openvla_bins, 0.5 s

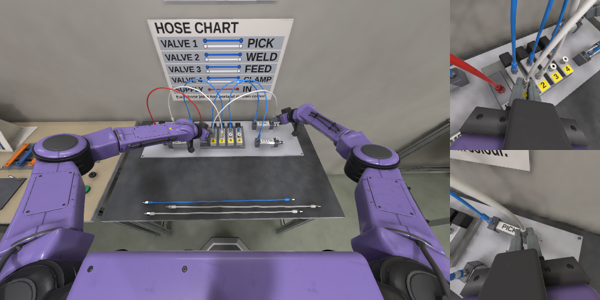R 288 -179 860, -37 -10 92, 86 -42 30, 13. L -71 -89 787, 46 -5 89, 77 51 -37, 13. Base. Head 0 54. Camera 685, 0 -58 -81

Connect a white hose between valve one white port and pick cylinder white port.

128 133 136 128 128 128 0 128 134 136 128 128 128 0 128 128 128 128 128
